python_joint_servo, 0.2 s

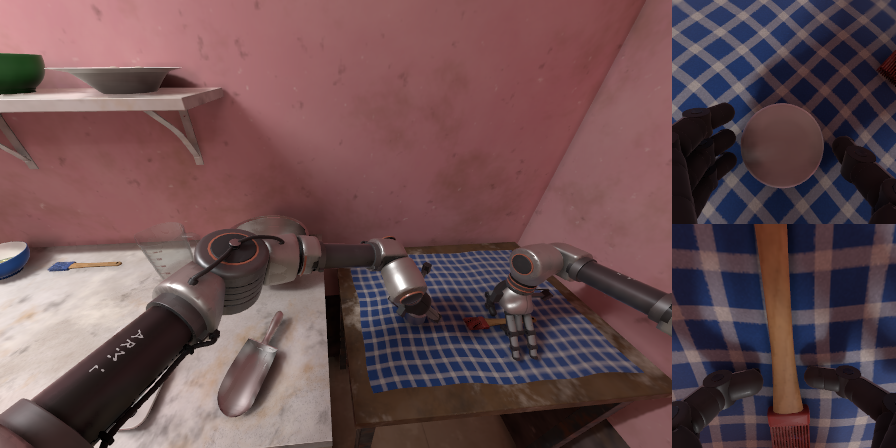R joints 52 68 -62 82 -102 80 11, 520 -503 4, 0 0 -100, -100 0 0, 30, tips 0 -25 129, 23 103 129, 0 23 131, -23 103 129. L joints 86 -16 -109 58 -101 45 -56, 556 -270 47, 34 -40 -85, -76 -65 0, 80, tips 0 50 145, 23 -48 147, 0 -48 147, -23 -48 147. Torso joints 711. Base. Head -5 34. Camera 138 -7 621, 83 -7 -55, -8 -100 0
right.servo_j([0.909, 1.194, -1.086, 1.423, -1.781, 1.399, 0.194])
right.gripper.move(0.030)
right.move_thumb(0.000, -0.025, 0.129)
right.move_index(0.023, 0.103, 0.129)
right.move_middle(0.000, 0.023, 0.131)
right.move_ring(-0.023, 0.103, 0.129)
left.servo_j([1.508, -0.275, -1.899, 1.020, -1.767, 0.780, -0.986])
left.gripper.move(0.080)
left.move_thumb(0.000, 0.050, 0.145)
left.move_index(0.023, -0.048, 0.147)
left.move_middle(0.000, -0.048, 0.147)
left.move_ring(-0.023, -0.048, 0.147)
torso.move(0.711)
base.move(0.000, 0.000, 0.000)
head.move(-0.080, 0.585)

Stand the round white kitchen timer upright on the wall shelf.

right.servo_j([0.902, 1.189, -1.088, 1.419, -1.785, 1.389, 0.194])
right.gripper.move(0.029)
right.move_thumb(0.000, -0.024, 0.129)
